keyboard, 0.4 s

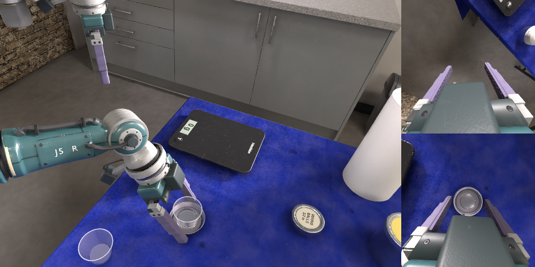R -4 483 287, 42 91 -6, -16 0 -99, 80. L -219 338 589, 0 100 0, 35 0 -94, 80. Camera 499, 4 67 74, 100 -5 0

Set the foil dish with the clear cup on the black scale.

R> x6
